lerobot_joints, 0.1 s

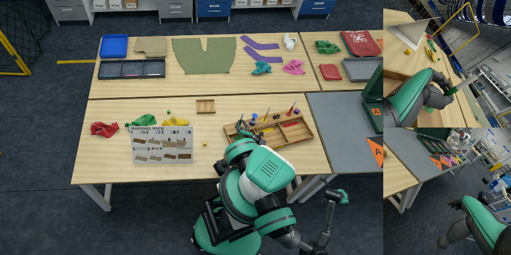R joints 50 37 -25 130 40 -114 45, 451 -168 256, 0 0 -100, 100 0 0, 96, tips 15 -12 123, 21 106 124, 4 106 125, -13 107 122, -28 104 102. L joints -13 5 16 118 99 106 -9, 222 535 132, 17 99 -1, 99 -17 2, 10, tips 16 -34 125, 24 -59 126, 6 -59 125, -10 -41 62, -21 -40 56. Torso joints 258. Base. Camera -443 -362 1725, 17 51 -84, 95 -31 0
{"right_j1.pos": 49.9, "right_j2.pos": 36.8, "right_j3.pos": -24.6, "right_j4.pos": 130.3, "right_j5.pos": 40.1, "right_j6.pos": -113.9, "right_j7.pos": 44.6, "right_grip.pos": 100, "right_thumb_x.pos": 14.9, "right_thumb_y.pos": -12.0, "right_thumb_z.pos": 123.1, "right_index_x.pos": 21.1, "right_index_y.pos": 105.6, "right_index_z.pos": 124.2, "right_middle_x.pos": 3.9, "right_middle_y.pos": 106.2, "right_middle_z.pos": 125.3, "right_ring_x.pos": -12.5, "right_ring_y.pos": 106.7, "right_ring_z.pos": 121.6, "right_little_x.pos": -28.2, "right_little_y.pos": 104.4, "right_little_z.pos": 102.2, "left_j1.pos": -13.3, "left_j2.pos": 5.3, "left_j3.pos": 15.5, "left_j4.pos": 117.6, "left_j5.pos": 98.6, "left_j6.pos": 105.9, "left_j7.pos": -9.1, "left_grip.pos": 11, "left_thumb_x.pos": 15.7, "left_thumb_y.pos": -33.8, "left_thumb_z.pos": 124.9, "left_index_x.pos": 23.6, "left_index_y.pos": -58.9, "left_index_z.pos": 125.6, "left_middle_x.pos": 6.4, "left_middle_y.pos": -59.4, "left_middle_z.pos": 125.3, "left_ring_x.pos": -9.9, "left_ring_y.pos": -40.5, "left_ring_z.pos": 61.8, "left_little_x.pos": -21.4, "left_little_y.pos": -39.8, "left_little_z.pos": 55.9, "t1.pos": 258.3, "forward.pos": 0.0, "left.pos": 0.0, "turn_left.pos": 0.0}

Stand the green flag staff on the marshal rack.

{"right_j1.pos": 49.9, "right_j2.pos": 36.8, "right_j3.pos": -24.7, "right_j4.pos": 130.3, "right_j5.pos": 40.0, "right_j6.pos": -113.9, "right_j7.pos": 44.6, "right_grip.pos": 100, "right_thumb_x.pos": 14.9, "right_thumb_y.pos": -11.9, "right_thumb_z.pos": 123.1, "right_index_x.pos": 21.1, "right_index_y.pos": 105.6, "right_index_z.pos": 124.3, "right_middle_x.pos": 3.9, "right_middle_y.pos": 106.2, "right_middle_z.pos": 125.3, "right_ring_x.pos": -12.6, "right_ring_y.pos": 106.7, "right_ring_z.pos": 121.6, "right_little_x.pos": -28.2, "right_little_y.pos": 104.3, "right_little_z.pos": 102.2, "left_j1.pos": -13.2, "left_j2.pos": 5.3, "left_j3.pos": 15.5, "left_j4.pos": 117.5, "left_j5.pos": 98.7, "left_j6.pos": 105.9, "left_j7.pos": -9.1, "left_grip.pos": 0, "left_thumb_x.pos": 15.8, "left_thumb_y.pos": -36.8, "left_thumb_z.pos": 124.0, "left_index_x.pos": 23.4, "left_index_y.pos": -55.9, "left_index_z.pos": 124.9, "left_middle_x.pos": 6.1, "left_middle_y.pos": -57.5, "left_middle_z.pos": 124.7, "left_ring_x.pos": -10.0, "left_ring_y.pos": -40.6, "left_ring_z.pos": 62.4, "left_little_x.pos": -21.4, "left_little_y.pos": -39.7, "left_little_z.pos": 56.7, "t1.pos": 258.3, "forward.pos": 0.0, "left.pos": 0.0, "turn_left.pos": 0.0}
